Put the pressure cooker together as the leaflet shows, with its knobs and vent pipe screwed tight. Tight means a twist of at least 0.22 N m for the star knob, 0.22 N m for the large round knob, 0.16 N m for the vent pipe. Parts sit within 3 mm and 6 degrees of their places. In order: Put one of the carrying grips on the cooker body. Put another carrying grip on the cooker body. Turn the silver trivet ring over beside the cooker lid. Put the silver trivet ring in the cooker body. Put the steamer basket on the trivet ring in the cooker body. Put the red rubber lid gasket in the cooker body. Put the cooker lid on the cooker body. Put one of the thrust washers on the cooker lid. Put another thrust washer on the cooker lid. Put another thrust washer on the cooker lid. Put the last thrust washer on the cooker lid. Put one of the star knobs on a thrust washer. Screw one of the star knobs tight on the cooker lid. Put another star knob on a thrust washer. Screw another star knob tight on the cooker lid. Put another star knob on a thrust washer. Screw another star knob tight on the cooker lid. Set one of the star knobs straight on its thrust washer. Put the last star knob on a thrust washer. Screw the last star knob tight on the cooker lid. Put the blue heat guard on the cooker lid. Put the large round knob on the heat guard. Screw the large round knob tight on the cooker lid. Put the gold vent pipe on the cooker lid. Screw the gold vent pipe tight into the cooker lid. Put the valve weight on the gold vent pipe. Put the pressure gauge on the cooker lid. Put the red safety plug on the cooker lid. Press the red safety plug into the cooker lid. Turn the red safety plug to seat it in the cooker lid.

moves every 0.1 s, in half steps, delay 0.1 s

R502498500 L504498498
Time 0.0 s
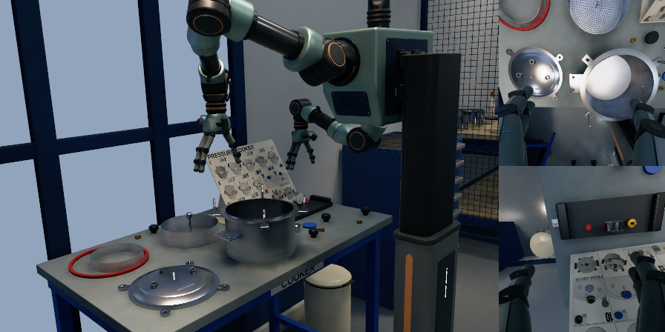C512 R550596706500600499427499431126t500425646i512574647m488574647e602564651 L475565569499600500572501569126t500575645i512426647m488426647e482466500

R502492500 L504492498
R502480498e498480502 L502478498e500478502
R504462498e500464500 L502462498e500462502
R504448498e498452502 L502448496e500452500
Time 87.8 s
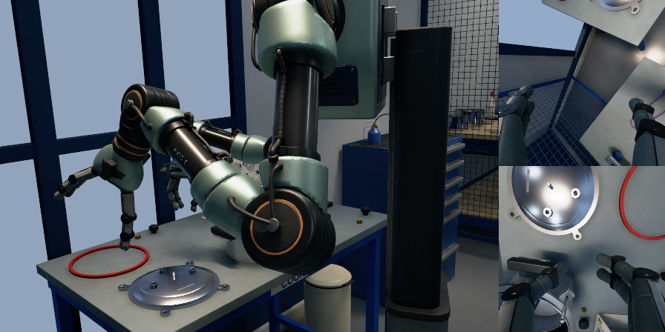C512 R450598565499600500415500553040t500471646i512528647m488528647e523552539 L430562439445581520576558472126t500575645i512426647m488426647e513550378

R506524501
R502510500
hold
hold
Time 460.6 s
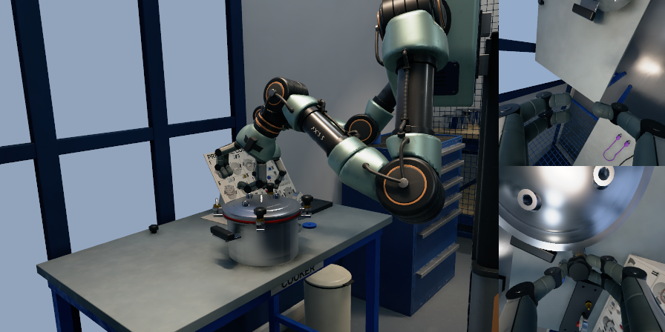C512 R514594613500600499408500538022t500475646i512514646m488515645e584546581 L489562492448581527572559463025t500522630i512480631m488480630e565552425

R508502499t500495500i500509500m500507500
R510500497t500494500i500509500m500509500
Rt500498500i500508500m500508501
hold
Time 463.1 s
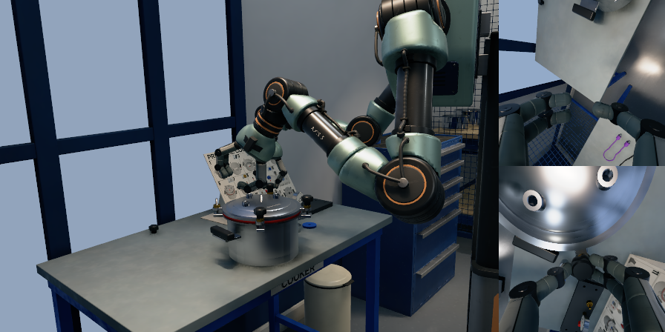C512 R515594612499600499408499539022t500480645i512518647m488519647e585548580 L489562493448581527572559463025t500522630i512480631m488480630e565552425

R502506500500512500500t500501500i500500501m500499500
R502506500500514500500t500501500i500499500
R504506500500512500500t500505499i500496499m500495499
Rt500508498i500493498m500492498
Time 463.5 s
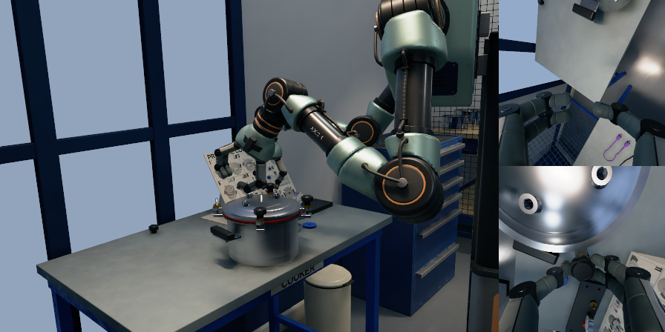C512 R515594612499600499411500545026t500478646i512520647m488521647e585548580 L489562493448581527572559463025t500522630i512480631m488480630e565552425

hold
hold
Rm500494498
Rt500506498i500495498
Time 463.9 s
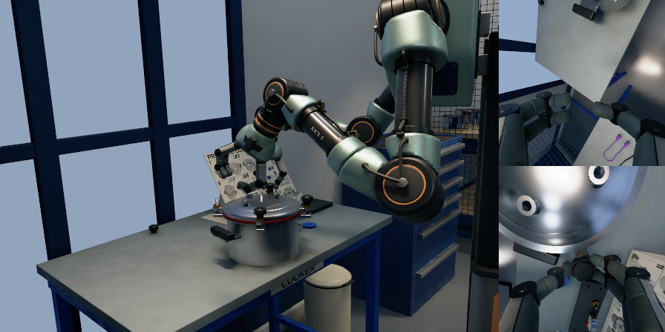C512 R515594612499600499412499547023t500479645i512519647m488519647e585548580 L489562493448581527572559463025t500522630i512480631m488480630e565552424

Rt500505499
Rt500506499
Rt500508497i500493498m500492498
R502504500t500510497i500492498
Rt500509497
Rt500510497m500491498
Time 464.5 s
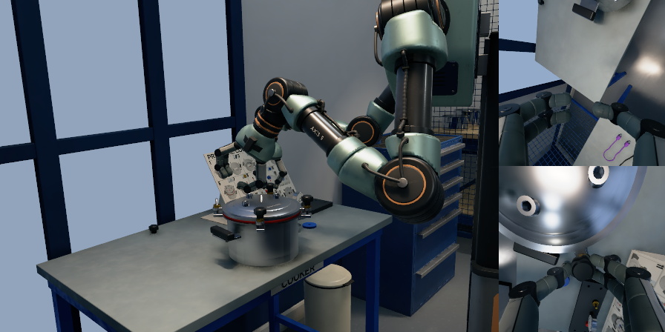C512 R515594612499600499412499547021t500480645i512518646m488519646e585548580 L489562493448581527572559463025t500522630i512480631m488480630e565552425

hold
Rm500492498
R502508500500512500500t500509498
R502508500500524500500
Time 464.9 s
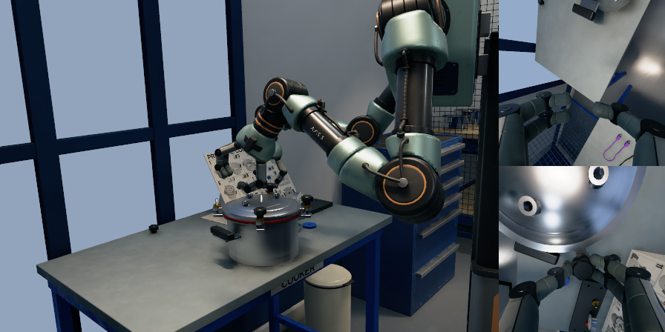C512 R515594612499600500412499547021t500480645i512518646m488519647e585548580 L489562493448581527572559463025t500522630i512480631m488480630e565552425

R502506502500522500500
R502506502t500508498m500492498
R502504500t500507498i500495499m500493498
Rt500506498i500496499m500495499
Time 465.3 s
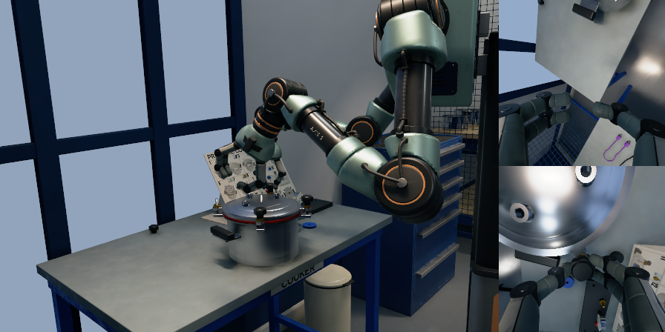C512 R515594612499600499417500556021t500480646i512517646m488518646e585548580 L489562493448581527572559463025t500522630i512480631m488480630e565552425

Rt500506498i500496499
Ri500496499
Rt500507498i500495498m500493498
Ri500494498
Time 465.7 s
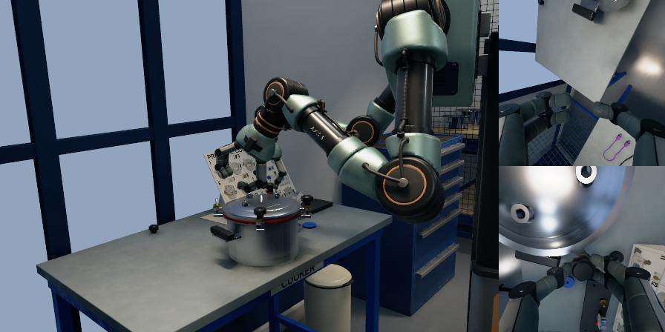C512 R515594612499600500418499557023t500479645i512519647m488519647e585548580 L489562493448581527572559463025t500522630i512480631m488480630e565552424

Rt500509498i500493498m500492498
Rt500510497i500493498m500492498
Rt500510497i500492498m500492498
Ri500492498
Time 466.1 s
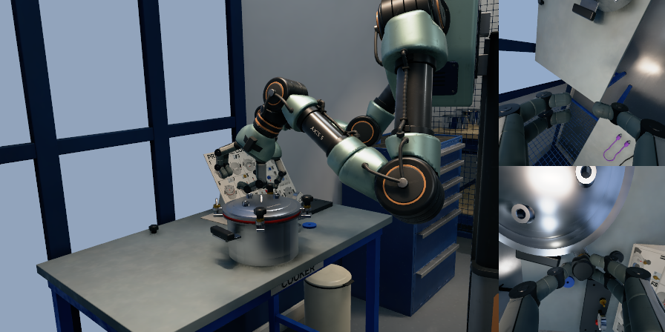C512 R515594612499600500418499557021t500480645i512518646m488519647e585548580 L489562493448581527572559463025t500522630i512480631m488480630e565552425

Ri500493498
R502506502500504500500t500509498
R502506502500514500500t500508498
R500508500500524500500
R500508502500520502500t500499500i500501500m500499500
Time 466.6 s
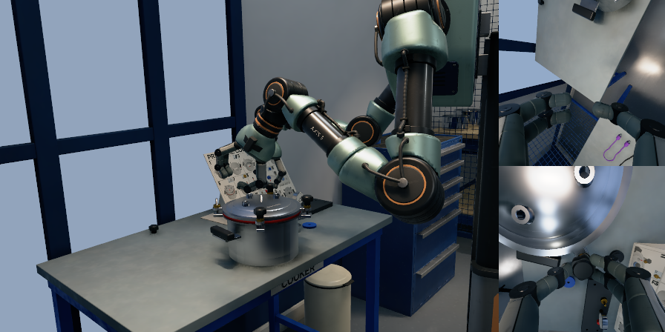C512 R515594612499600500420499560021t500480645i512518646m488519647e585548580 L489562493448581527572559463025t500522630i512480631m488480630e565552425

Rt500503499i500499500m500497499
R502502500500504500500t500507498i500496499m500494498
Rt500511497i500493498m500491497
Rt500512496i500492497m500490497
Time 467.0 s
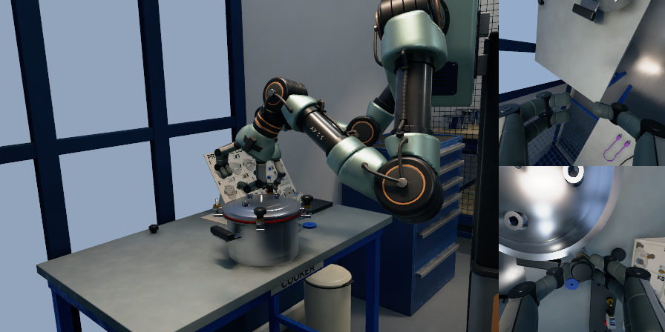C512 R515595612499600499424500565023t500479645i512518646m488519646e585548580 L489562493448581527572559463025t500522630i512480631m488480630e565552425

Ri500493498m500491498
Rt500510496i500494498m500492498
Rt500510497m500493499
Rt500509497i500495499
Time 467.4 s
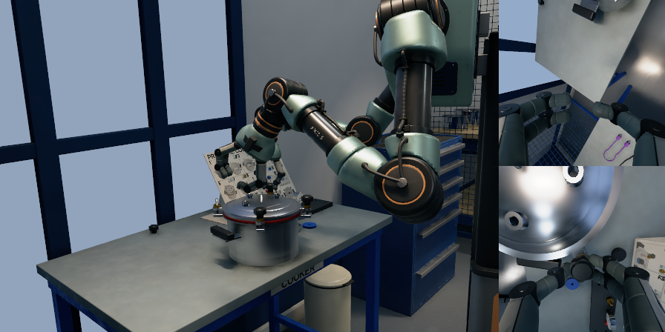C512 R515595612499600499424500566021t500479645i512517646m488518646e585548580 L489562493448581527572559463025t500522630i512480631m488480630e565552424

Rm500494499
Rt500509497
Rt500508498i500496499m500495499
Rt500507498i500497499
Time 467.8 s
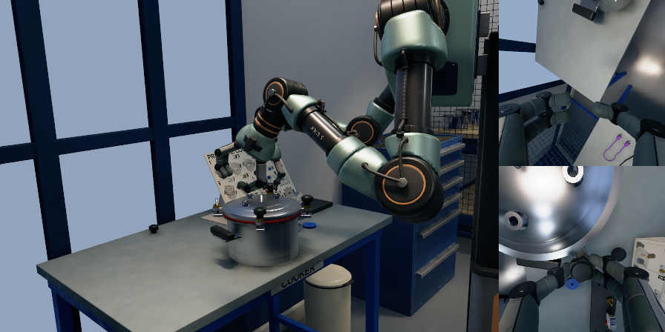C512 R515595612499600499425500566021t500479645i512517646m488518646e585548580 L489562493448581527572559463025t500522630i512480631m488480630e565552424

Rm500495499
Rt500507498
Rt500506498i500498499m500496499
Rt500504499i500500499m500498500
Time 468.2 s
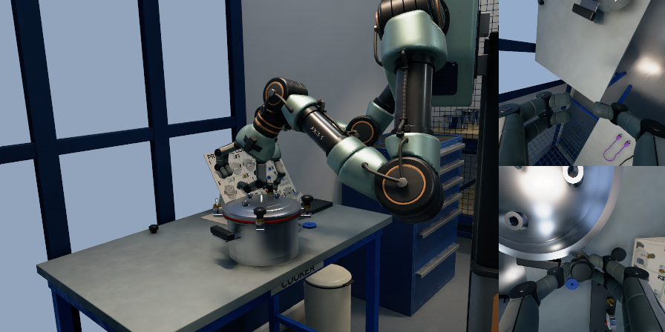C512 R515594612499600499425500566022t500479646i512517646m488518646e585548580 L489562493448581527572559463025t500522630i512480631m488480630e565552424

Rt500501500i500502500m500499500
Rt500497500i500505500m500503500
Rt500492500i500509501m500508500
Rt500492499i500509500m500508499
